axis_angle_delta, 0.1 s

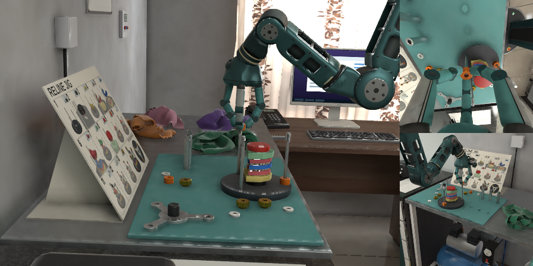R 458 -44 156, 0 0 -100, -77 64 0, 18, tips 0 -17 151, 14 8 151, -15 9 151. Base. Camera 536 1129 400, 2 -97 -23, -100 -3 3

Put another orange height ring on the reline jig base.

position: 0.0 0.1 -2.6; gripper: 0.3; thumb: 0.0 0.8 -0.4; index: -1.1 -0.7 -0.6; middle: 1.3 -0.8 -0.7
base: 0.0 0.0 0.0
